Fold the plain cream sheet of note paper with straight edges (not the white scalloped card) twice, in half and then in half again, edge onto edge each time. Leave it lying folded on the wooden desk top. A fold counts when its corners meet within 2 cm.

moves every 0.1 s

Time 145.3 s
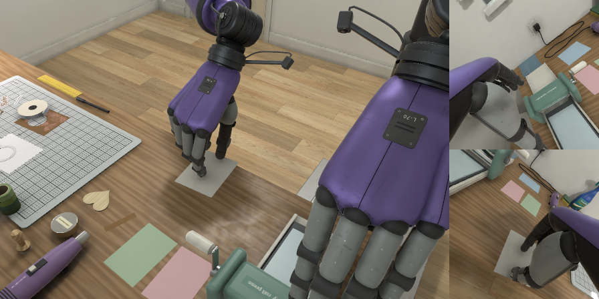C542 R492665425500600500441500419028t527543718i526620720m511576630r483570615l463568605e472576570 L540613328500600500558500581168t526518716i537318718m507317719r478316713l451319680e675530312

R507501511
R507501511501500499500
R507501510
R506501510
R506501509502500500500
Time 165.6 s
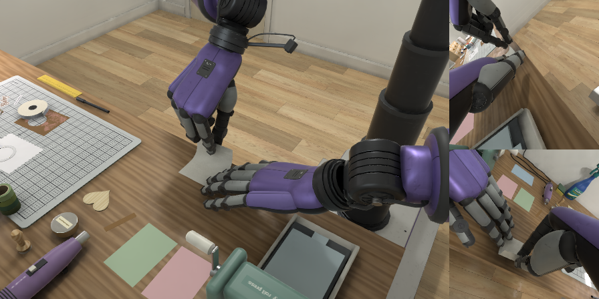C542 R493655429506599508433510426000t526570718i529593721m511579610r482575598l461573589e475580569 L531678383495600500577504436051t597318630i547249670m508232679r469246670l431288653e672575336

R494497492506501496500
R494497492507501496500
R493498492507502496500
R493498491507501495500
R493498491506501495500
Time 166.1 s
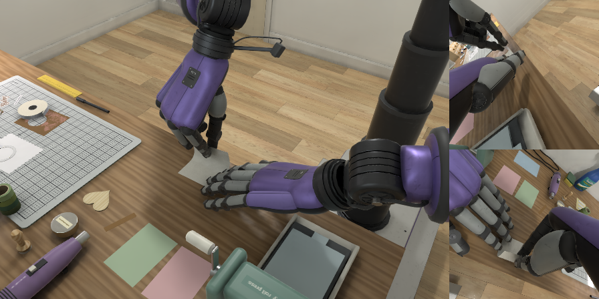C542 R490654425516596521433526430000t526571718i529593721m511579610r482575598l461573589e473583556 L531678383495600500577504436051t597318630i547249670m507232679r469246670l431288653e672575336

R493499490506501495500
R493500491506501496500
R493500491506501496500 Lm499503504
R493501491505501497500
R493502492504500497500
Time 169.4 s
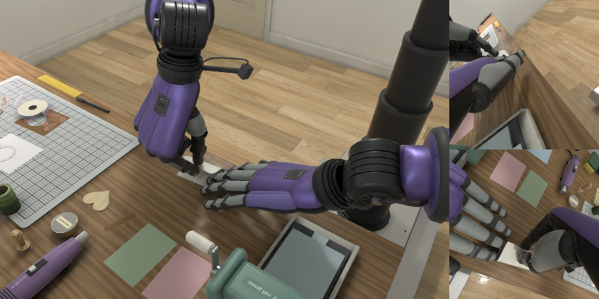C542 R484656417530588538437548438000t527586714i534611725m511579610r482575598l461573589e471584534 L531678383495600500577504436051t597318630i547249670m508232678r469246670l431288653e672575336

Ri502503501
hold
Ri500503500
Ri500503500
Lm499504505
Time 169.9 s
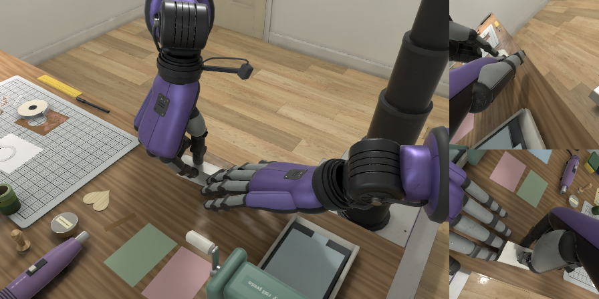C542 R484656417530588538437548438000t527586713i535616725m511579610r482575598l461573589e471584534 L531678383495600500577504436051t597318630i547249670m508232678r469246670l431288653e672575336

Ri500503500
Ri500503500
Ri500503500
Ri500503500
Ri500503500 Lm500504505
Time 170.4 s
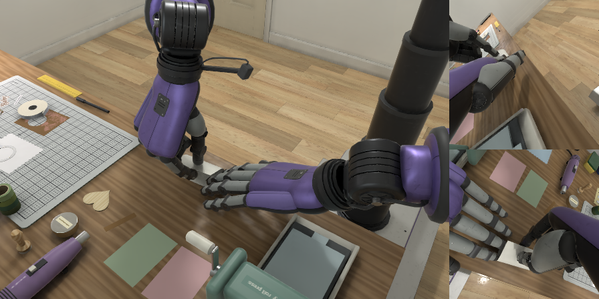C542 R484656417530588538437548438000t527586713i535620725m511579610r482575598l461573589e471584534 L531678383495600500577504436051t597318630i547249670m507232678r469246670l431288653e672575336

Ri500503500
Ri500503500
Ri500503500
Ri500503500 L501502500498500497500
Ri500503500
R501499502498500502500i500503500
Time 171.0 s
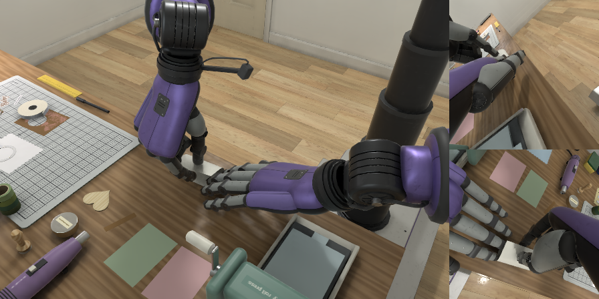C542 R484656417530588538437548438000t527586713i535626725m511579610r482575598l461573589e471584534 L531678383495600500577504436051t597318630i547249670m507232679r469246670l431288653e672575336

R502499503496499504500i500503500
R503500505494499505500i500503500
R503500504492498505500i500503500
R504500504492498505500i500503500
R504501505492498505500i500503500 Lm500504504
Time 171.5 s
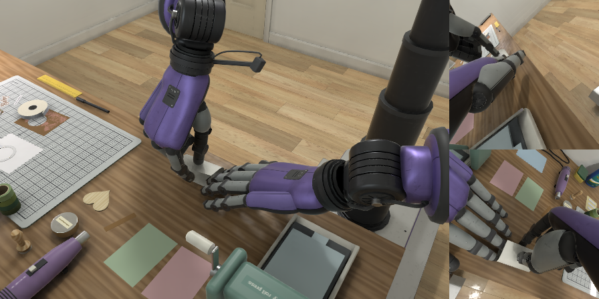C542 R485656418520594528435534432000t527586713i535631725m511579610r482575598l461573589e472584543 L531678383495600500577504436051t597318630i547249670m507232679r469246670l431288653e672575336

R504501505492498505500i500503500
R504501505491498505500i500503500
R504501506491498505500i500503500
R504501506492498505500i500503500
R503501505492499505500i500503500
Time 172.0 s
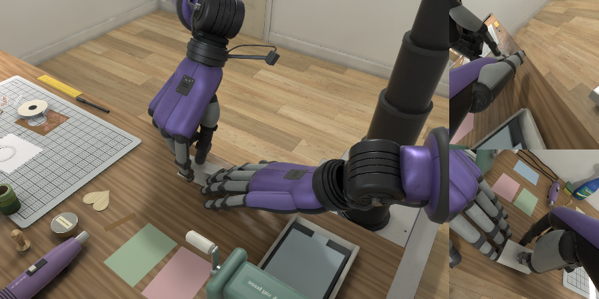C542 R486657419509599513436516425000t527586713i535635725m511579610r482575598l461573589e473582557 L531678383495600500577504436051t597318630i547249670m507232678r469246670l431288653e672575336

R503501504493499505500i500503500
R503502504494499504500i500503500
R503501504495499503500i500503500
R502501502497499502500i500503500 Lm500503504
Ri500503500
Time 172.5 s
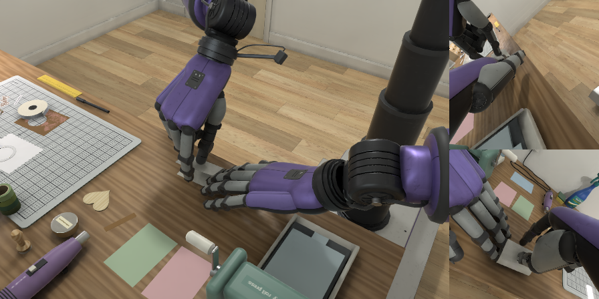C542 R486657419502600503437503423000t527586713i536640725m511579610r482575598l461573589e476582565 L531678383495600500577504436051t597318630i547249670m507232678r469246670l431288653e672575336

Ri500503500
Ri500503500
Ri500503500
Ri500507500
R501499501i501507500 Lm501504504
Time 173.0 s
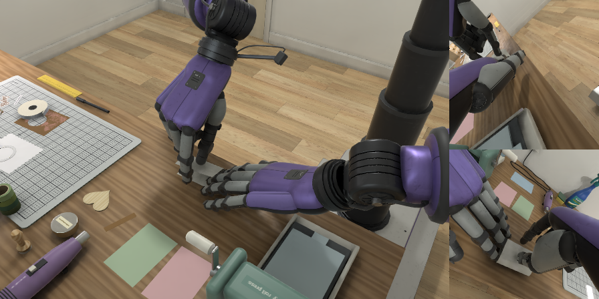C542 R486658419502600503437504423001t527586713i536647725m511579610r482575598l461573589e476582565 L531678383495600500577504436052t597318630i547249670m507231678r469246670l431288653e672575336

Ri502507500
Ri502507500
Ri501506499
Lm500504504
Ri500503500
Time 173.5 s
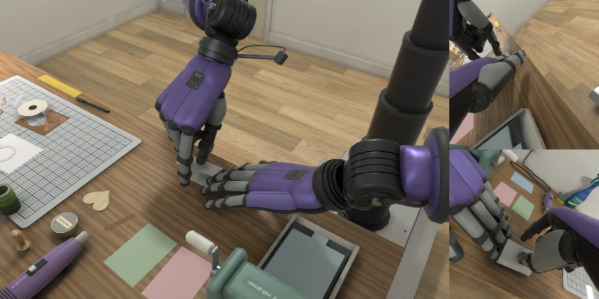C542 R486658419502600503436504423005t527586713i538656724m511579610r482575598l461573589e476582565 L531678383495600500577504436051t597318630i547249670m508232678r469246670l431288653e672575336

Ri500507499
Lm500504505
hold
Ri501504499
Ri501504499
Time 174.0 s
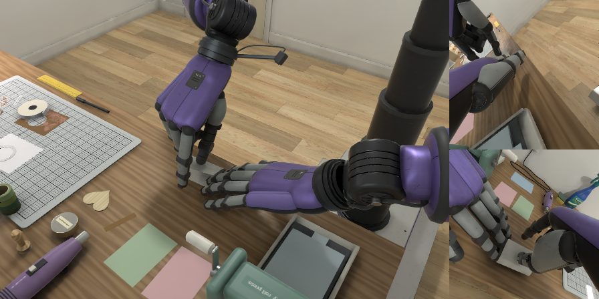C542 R486657419502600503436504423009t527586713i538664723m511579610r482575598l461573589e476582565 L531678383495600500577504436051t597318630i547249670m508231678r469246670l431288653e672575336

Ri501505499 L501501500
Ri500506499 L501499500499500498500
Ri500506499 L501497499499500499500
Ri500503499 L501495499500500500500
Ri500503499 L501493500
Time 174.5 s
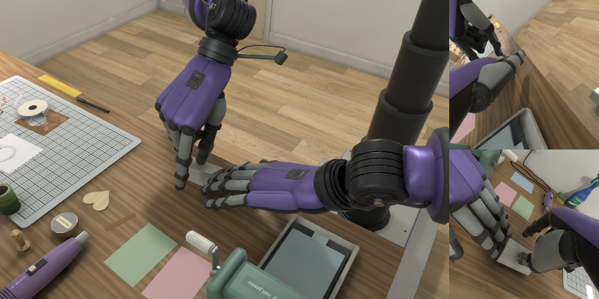C542 R486658419502600503437504423013t527586713i539671722m511579610r482575598l461573589e476582565 L531676382494600501577505436050t597318630i547249670m508235682r469246670l431288653e673575336

L501494501m500498498
Ri500503499 L501496501m500497496
Ri500503499 L503498500500500500500m500497496
Ri500503499 L505497499
Ri500505499 L507498497
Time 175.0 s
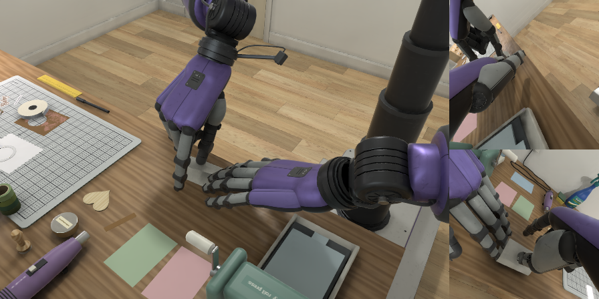C542 R486658419502600503437504423015t527586713i539677720m511579610r482575598l461573589e476582565 L532675382494600501577505436051t597318630i547249670m508232678r469246670l431288653e674574335

Ri501505499 L507499496
L508500496
Ri500503499 L508499496
Ri500503499 L508498497
L508498497e497497498
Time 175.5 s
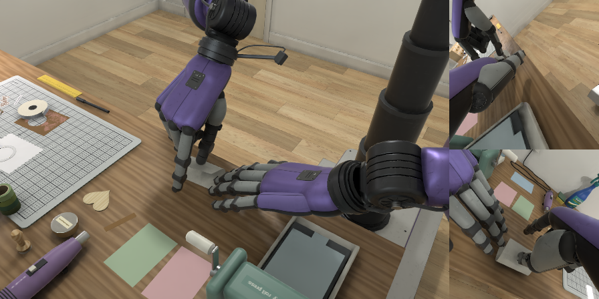C542 R486658419502600503437504423018t527586713i539683718m511579610r482575598l462573588e476582565 L536674379494600501577505436051t597318630i547249670m508232678r469246670l431288653e678574334

R500500501i500503499 L507496500499498499500
R500501501i500503499 L506494503499496500500
R501502501499500501500 L506491507499496500500
R501502502i500503499 L507491508499495500500
R501502502i500503499 L507491508499495501500
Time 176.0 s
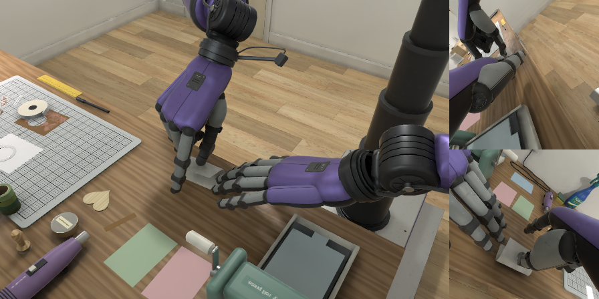C542 R486658419501600502437502423020t527586713i539687717m511579610r482575598l462573588e476582566 L539671381494600498582504443051t597318630i547249670m508232678r469246670l431288653e682573332

R501502502499500500500 L507493509499495501500
R501503501i500503499 L507495511498495501500
R501503502499500501500 L507498512498494500500
R501503501i500503499 L507499512498494500500
R501503501499500501500 L507500512498494501500e502508506
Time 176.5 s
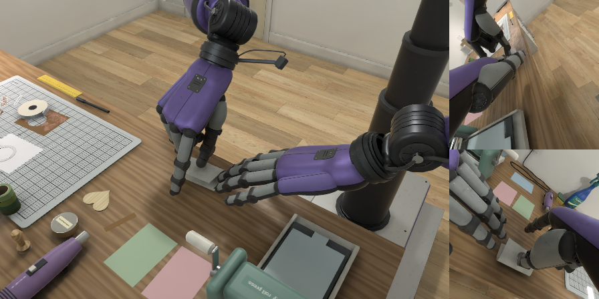C542 R486660419501600501437501423022t527586713i540691715m511579610r482575598l462573588e477583567 L542669385493600495589504454051t597318630i547249670m508232678r469246670l431288653e689578334

R501503501499500501500 L506500514498494501500
R501502502498500501500i501503499 L504500515498494501500
R501502502e500502494 L503501516498494501500
R501503501i500503499 L502501516498494501500
R501503501499500501500i500503499 L501501516497494501500
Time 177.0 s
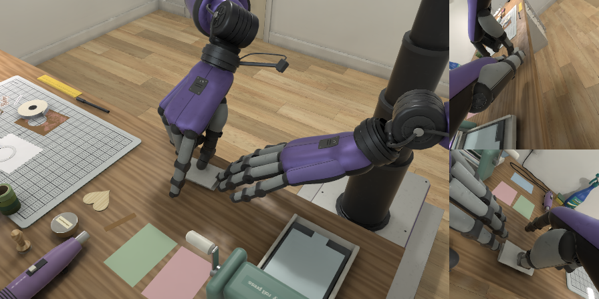C542 R487662419499600499437499423024t527586713i540694714m511579610r482575598l462573588e477583568 L543669392491599491594506467051t597318630i547249670m508232678r469246670l431288653e693586341

R501502501 L500500516497494501500
R501502502i500503499 L500500517497494501500
R501502501499500500500 L499500517497494501500
R501502501 L499501516497494501500
R501502501499500501500i500503499 L498501515498495500500
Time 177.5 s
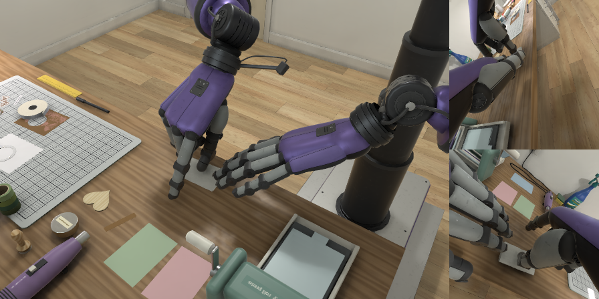C542 R487664420499600498437497423026t527586713i540698712m511579610r482575598l462573588e478583569 L542669399491599487598507481051t597318630i547249670m508232678r469246670l431288653e693596352

R501501501 L497501515498496500500
R501501501i500503499 L496500514497496501500
L498501514497496501500
L498500512498497501500e490504508
Ri501503499 L499501507
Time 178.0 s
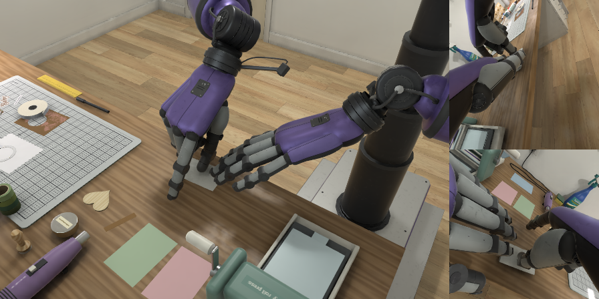C542 R487664420498600497437497423028t527586713i540702710m511579610r482575598l462573588e479584569 L541670405491598484599507489051t597318630i547249670m508232678r469246670l431288653e691602360

hold
Ri500503499
hold
L501499502500500500500
Ri500503499
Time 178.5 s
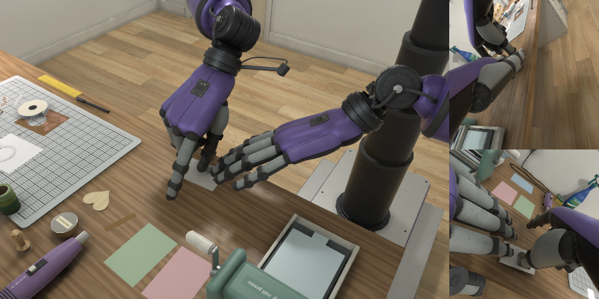C542 R487664420498600497437497423030t527586713i541705708m511579610r482575598l462573588e479584569 L541670405491598483599507488051t597318630i547249670m508232678r469246670l431288653e691602360

hold
R501500501i501503499 L501501503
R501501501i500503499 L501501505500499499500
R501502501 L501502506499499499500
Ri500503499 L500502506499499499500
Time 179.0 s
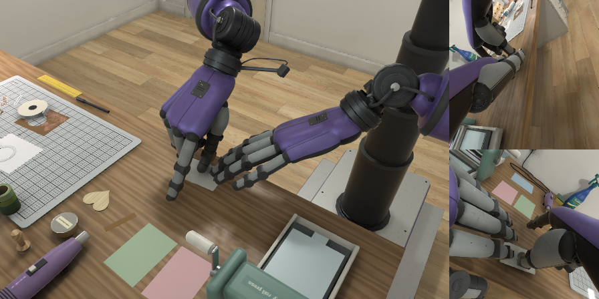C542 R487665420498600497437497423029t527586713i541705709m511579610r482575598l462573588e479584569 L541671407492598483599506489051t597318630i547249670m508232678r469246670l431288653e690602362

R500501502i500503499 L501503506499499499500
R500501502 L501503506
Ri501503499 L501503506499499500500
R501501501 L501503505
R501501502 L500503505
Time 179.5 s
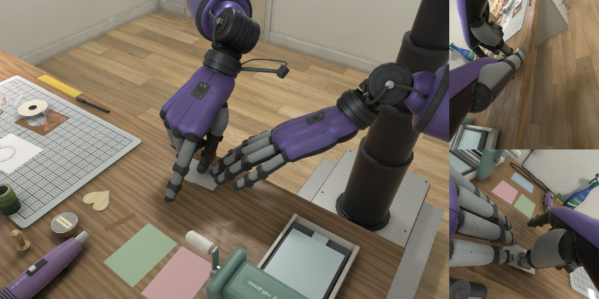C542 R487666420498600497437497423032t527586713i542711705m511579610r482575598l462573588e479584570 L541673409493598482599505491051t597318630i547249670m508232678r469246670l431288653e689604365

R501501502i500503499 L500503504
Ri500503498 L500503503
L500504502
Ri500503498 L500504501
L500505501
